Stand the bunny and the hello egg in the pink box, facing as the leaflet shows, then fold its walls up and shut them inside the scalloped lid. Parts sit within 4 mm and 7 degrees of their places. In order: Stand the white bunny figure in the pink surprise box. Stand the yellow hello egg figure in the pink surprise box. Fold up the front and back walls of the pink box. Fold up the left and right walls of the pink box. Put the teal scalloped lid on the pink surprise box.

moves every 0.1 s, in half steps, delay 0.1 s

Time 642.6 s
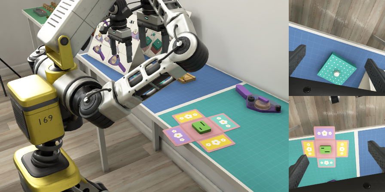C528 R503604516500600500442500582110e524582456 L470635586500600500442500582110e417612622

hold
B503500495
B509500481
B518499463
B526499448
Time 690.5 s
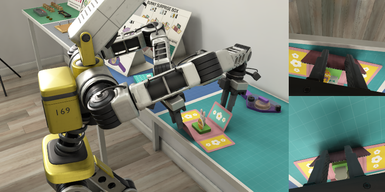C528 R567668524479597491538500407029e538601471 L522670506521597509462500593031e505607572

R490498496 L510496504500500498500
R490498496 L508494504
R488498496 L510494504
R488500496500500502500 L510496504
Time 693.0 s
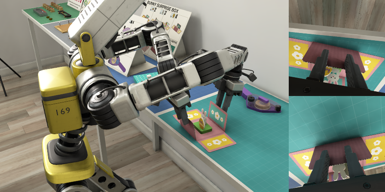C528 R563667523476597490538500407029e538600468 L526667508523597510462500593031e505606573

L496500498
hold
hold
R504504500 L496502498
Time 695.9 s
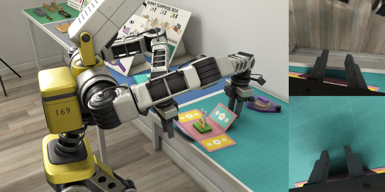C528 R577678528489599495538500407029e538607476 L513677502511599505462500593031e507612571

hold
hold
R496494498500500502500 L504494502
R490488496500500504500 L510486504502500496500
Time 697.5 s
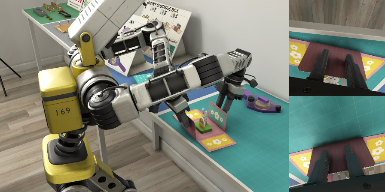C528 R561671522467593486538500407029e538604472 L528671509533593514462499592031e505606571

hold
L500500500
hold
R496500500500500502500 L504500500500500498500
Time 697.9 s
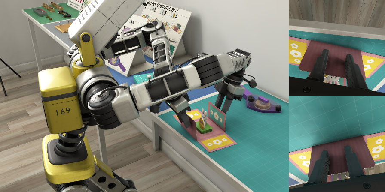C528 R561671522467593486538500407029e538603472 L528671509533593514462499592031e505606571

R492502498 L508500502500500496500
R490502496498500504500 L512500504502500496500
R490500494498500504500 L512500506502500496500
R488500496498500504500 L512502506502500496500
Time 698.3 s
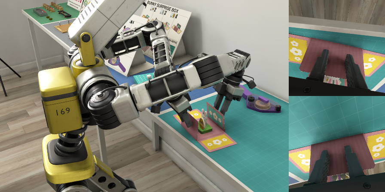C528 R559671521465593485538500408029e539604471 L530671509535592515462500592031e505606572

R488500496498500504500 L510502504502500496500
R490500496498500506500 L510500504502500496500
R490500494 L510500504502500496500
R490500496500500504500 L510500504500500496500
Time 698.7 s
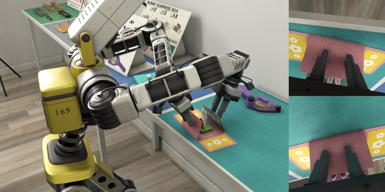C528 R557671520462591484538500408029e539604470 L533671510538591516462499592031e505605572

R490500498 L508500502
R492500498 L508500504
R494500496 L508500504
hold
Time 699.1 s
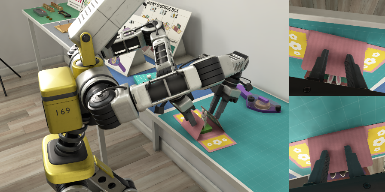C528 R555671519461591484538500408029e539603469 L534671511539591516462500593031e505605572

R498500498
hold
hold
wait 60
R506500504 L494500498
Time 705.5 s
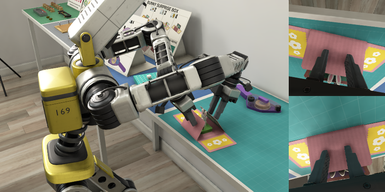C528 R555671519461591484538500408029e539603469 L535671511539591516462500592031e505605572

R514500506 L488500496
R520500508500500496500 L480500492500500504500e498490492
R526500512502500492500 L472500488498500508500e500496492
R532500514504500490500 L468500486496500510500e500500496
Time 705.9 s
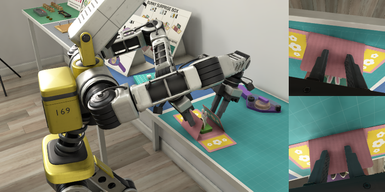C528 R558671521463591484538500407029e539604472 L531671510537591516462500592031e505605571

R534500514506500488500 L466500486494500512500e502508500
R534498514506500486500 L466500486494500512500e502508500
R534498514504500486500 L466500486496500512500
R536500514504500486500 L466498486496500514500
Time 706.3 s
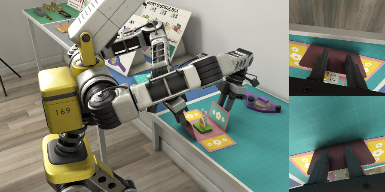C528 R565671524471595488538500407029e538605474 L524671507529595512462500592031e505606571

R534500512506500486500 L466498486494500514500
R532500512506500488500 L468498488494500514500
R530498512506500488500 L472498488496500512500
R522500510504500490500 L478500490496500508500
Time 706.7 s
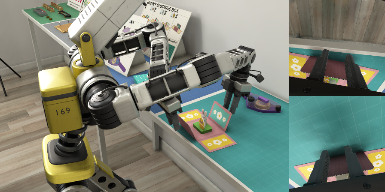C528 R572670526479597491538500407029e538605476 L518670504521597509462500592031e506607571

R516500506502500494500 L484500492498500506500
R508500504 L492500498
L498500500
hold
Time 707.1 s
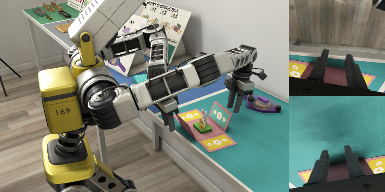C528 R575671528484598493538500407029e538606477 L514670503516598507462499592031e506608570

hold
R508500488500510498500 L498500508498510502500
R516500476502520498500 L496502516498518502500
R516500470502524498500 L492502524498524502500
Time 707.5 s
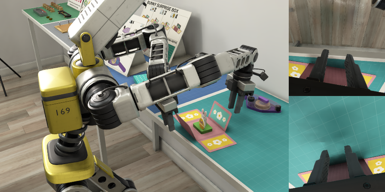C528 R577670525484599495531500405029e538605475 L513670504516599505468500595031e506609573

R512500470500526498500 L490502530498526504500
R510502468500528496500 L490500532500528504500
R510502464500530496500 L490502534500530504500
R508500460500532496500 L492502538500532504500
